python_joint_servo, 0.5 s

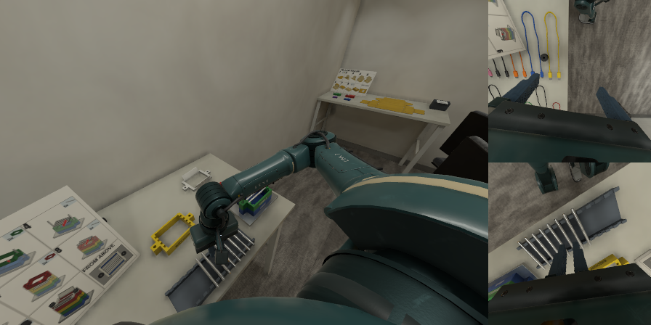R joints 74 43 -96 127 -110 79 -90, 324 -114 101, 1 9 -100, 8 99 9, 14. L joints 91 138 -85 140 -86 94 -88, 132 459 227, 0 0 -100, -100 0 0, 110. Torso joints 440. Base. Head -36 37. Camera 100 -51 581, 64 -47 -61, -59 -81 0
right.servo_j([1.289, 0.755, -1.669, 2.219, -1.915, 1.380, -1.566])
right.gripper.move(0.014)
left.servo_j([1.596, 2.415, -1.489, 2.451, -1.509, 1.646, -1.538])
left.gripper.move(0.110)
torso.move(0.440)
base.move(0.000, 0.000, 0.000)
head.move(-0.628, 0.650)

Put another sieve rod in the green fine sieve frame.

right.servo_j([1.235, 0.526, -1.774, 2.072, -2.010, 1.390, -1.731])
left.servo_j([1.596, 2.415, -1.490, 2.450, -1.508, 1.646, -1.539])
